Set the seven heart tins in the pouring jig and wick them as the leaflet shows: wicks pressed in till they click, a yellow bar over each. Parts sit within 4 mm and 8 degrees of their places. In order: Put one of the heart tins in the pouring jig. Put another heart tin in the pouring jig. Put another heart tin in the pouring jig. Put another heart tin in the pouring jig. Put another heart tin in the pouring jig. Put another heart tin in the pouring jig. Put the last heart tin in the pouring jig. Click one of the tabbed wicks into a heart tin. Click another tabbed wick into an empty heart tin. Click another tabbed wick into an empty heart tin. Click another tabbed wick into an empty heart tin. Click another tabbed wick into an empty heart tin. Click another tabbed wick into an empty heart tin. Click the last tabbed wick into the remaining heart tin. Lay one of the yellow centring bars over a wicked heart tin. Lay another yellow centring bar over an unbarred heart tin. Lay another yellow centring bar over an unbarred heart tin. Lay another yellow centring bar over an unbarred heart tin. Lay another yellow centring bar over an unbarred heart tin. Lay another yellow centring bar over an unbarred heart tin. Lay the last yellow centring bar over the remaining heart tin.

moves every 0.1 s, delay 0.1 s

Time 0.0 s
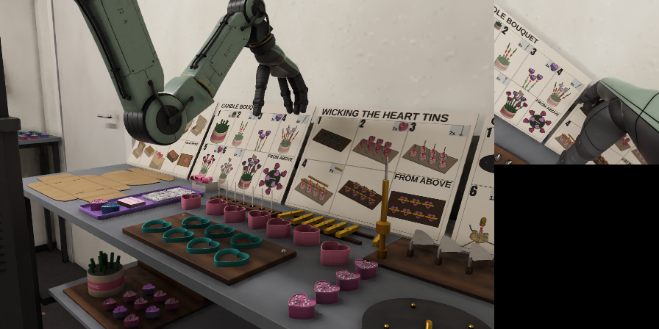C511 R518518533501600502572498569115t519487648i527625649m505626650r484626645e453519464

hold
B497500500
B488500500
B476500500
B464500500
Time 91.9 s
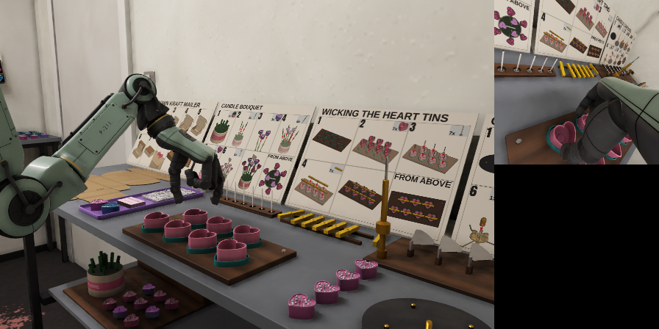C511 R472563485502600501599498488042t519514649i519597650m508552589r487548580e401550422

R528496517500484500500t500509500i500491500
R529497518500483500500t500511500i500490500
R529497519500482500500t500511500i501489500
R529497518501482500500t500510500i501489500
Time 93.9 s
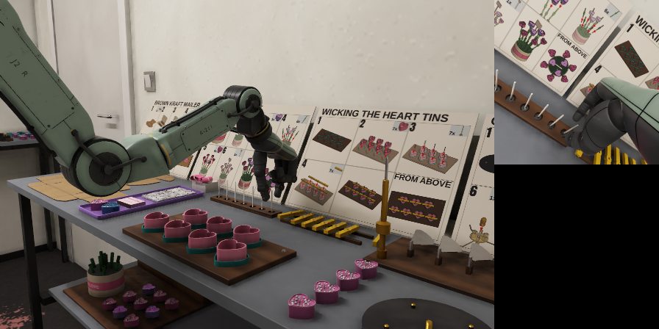C511 R515569513500600502573498569011t519535649i520578650m508552589r487548580e432537436

hold
Rt500502500i500498500
R500500499t500505500i501495500
Ri501494500
Rt500503499i500496499
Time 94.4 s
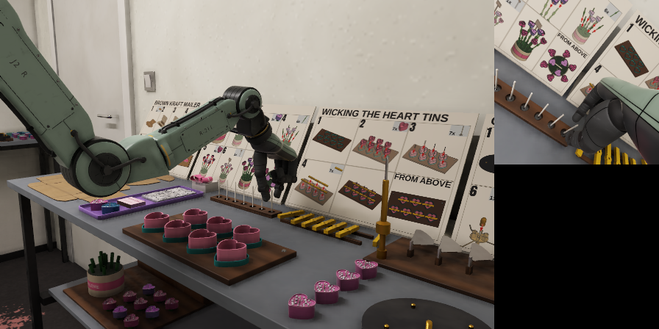C511 R515569512500600502573498569007t520538649i521575650m508552589r487548580e431537436

Rt501512496i502488496m500500498r500500498
Rt500499500i500499500m500500501r500500501
Rt500506499i501494499m500500499r500500499
Rt501510497i502490497m500500497r500500497
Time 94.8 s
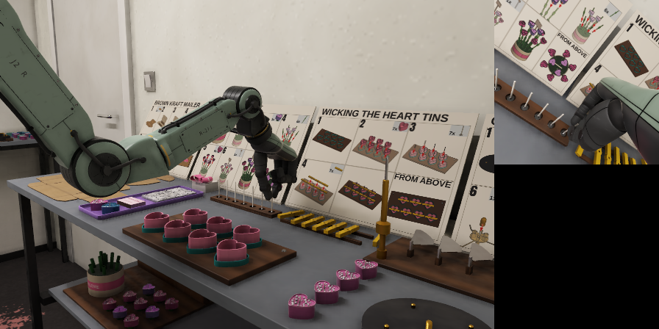C511 R515569512500600502573498569000t520544647i522568649m508552589r487548579e431537436

Rt499497501i499503501m500500501r500500501
Rt500494502i499506502r500500502
Rt501507498i501494498m500500501r500500501
Rt500498501i500502501m500500501r500500501
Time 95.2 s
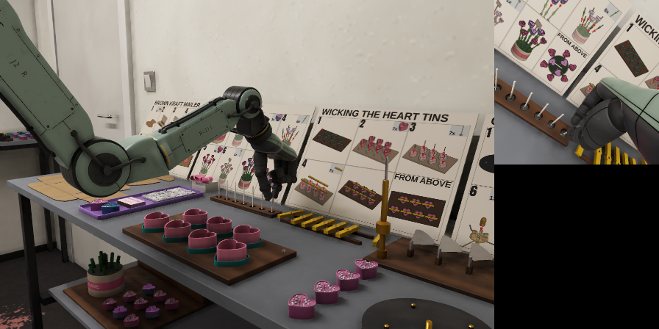C511 R515569512500600502573498569000t520542648i522569650m508552589r487548580e431537436

Rt500502501i500499501
Rt500505499i500496499m500500499r500500499
Rt502523492i503478491m500500497r500500497
Rt504535483i506466482m500500496r500500496
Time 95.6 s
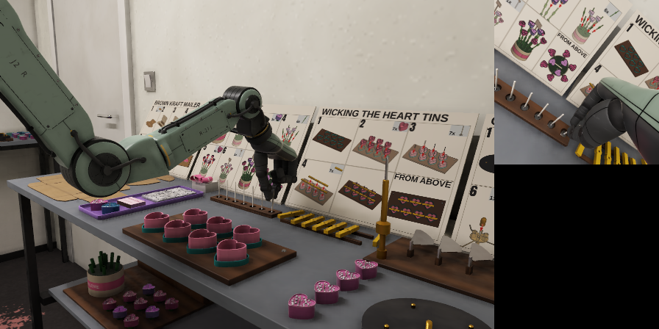C511 R515569512500600502573498569000t520548648i522564649m508552589r487548579e431537436

Rt499497502i499503502m500500502r500500501
Rt500498502i499502502
hold
Rt502506498i501494498m500501500
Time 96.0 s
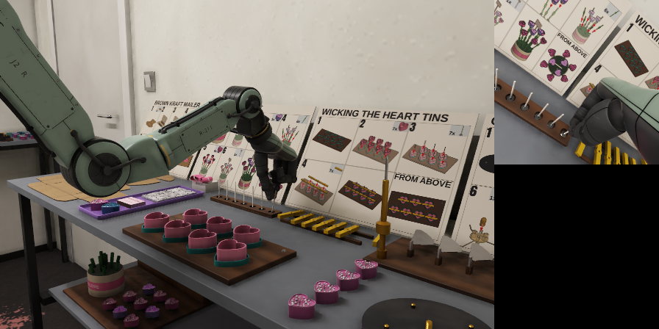C511 R515569512500600502573498569000t519549648i522563650m508552589r487548579e431537436

Rt503521492i504479491m500500497r500501497
Rt503527488i505474487m500499496r500500496
Rt502518493i503482492m500499498r500500498
Rt502504498i501496498m500500501r500499502
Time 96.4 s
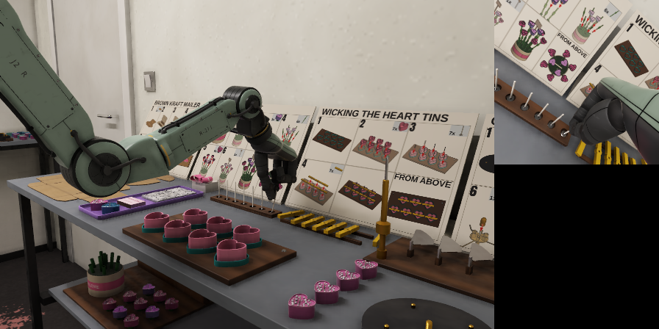C511 R515569512500600502573498569000t518552647i523561649m508552587r487549576e431537436

Rt501493501i498505501m500501503r500500504
Rt502491502i494509501
Rt503493502i497506501
Rt502496501i498504500
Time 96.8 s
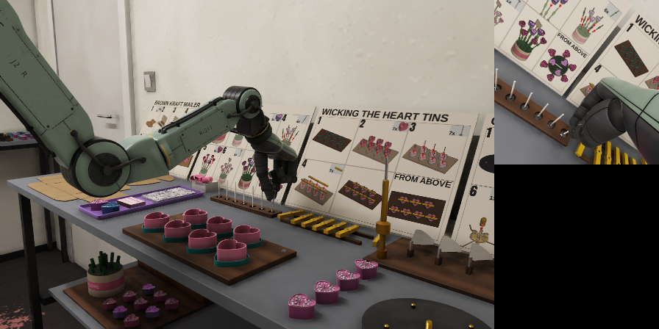C511 R515569512500600502573498569000t519547648i523566650m508553589r487549580e431537436

Rt500496500i498503500
Rt500497500
hold
Rt500498500i500502500
